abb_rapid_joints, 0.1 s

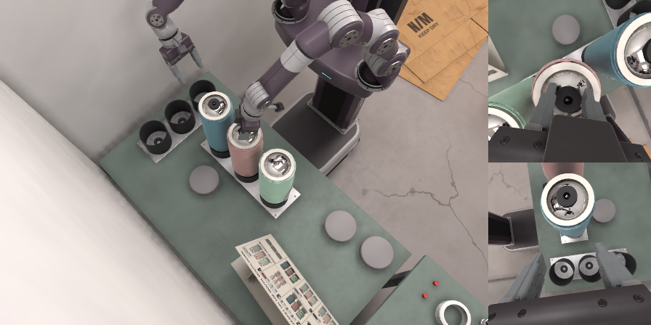R joints 20 35 -1 94 -154 -64 -124, 480 -245 438, -1 42 -91, 100 2 0, 72. L joints -20 26 13 97 10 29 -28, 492 12 390, 20 -16 -97, -63 -77 0, 39. Torso joints 742. Base. Camera 838 442 1574, -22 -27 -94, -72 70 -4
T_ROB_R: MoveAbsJ [19.5,35.3,-1.2,93.7,-154.0,-63.8,-124.5], vmax, fine, tool0;
T_ROB_R: g_MoveTo 71.8;
T_ROB_L: MoveAbsJ [-19.9,26.4,13.4,97.3,10.2,28.8,-27.7], vmax, fine, tool0;
T_ROB_L: g_MoveTo 38.8;
Set_torso [741.8];
Set_base [0.0,0.0,0.0];

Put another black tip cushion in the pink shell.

T_ROB_R: MoveAbsJ [19.5,35.4,-1.2,93.6,-154.0,-63.8,-124.4], vmax, fine, tool0;
T_ROB_L: MoveAbsJ [-19.8,26.7,13.7,97.4,10.5,28.2,-28.0], vmax, fine, tool0;
T_ROB_L: g_MoveTo 28.9;
Set_base [-0.2,0.1,0.0];
